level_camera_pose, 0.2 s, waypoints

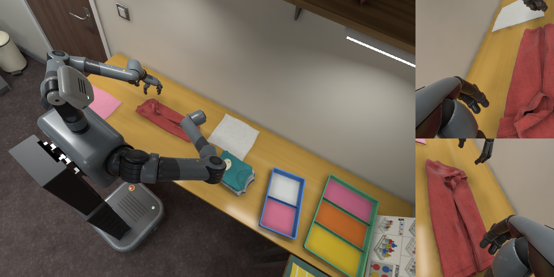R 31 1180 753, 2 99 -14, -18 14 97, 49, tips 17 14 124, 27 80 125, 6 80 125, -16 80 121. L -220 1178 1000, -11 99 -3, -95 -11 -29, 61, tips 17 -8 124, 27 -85 125, 6 -86 125, -16 -85 121. Base. Camera 2115, 10 86 50, 99 -11 0
R508795438502599486482514597049t500500500i500500500m500500500r500500500 L445794500489599497405489471061t500500500i500500500m500500500r500500500 B500500500

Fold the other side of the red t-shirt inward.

R506797442500600492495508600047t500501500i500499500m500499500 L448796493493600497409492459061t500501500i500499500r500499500
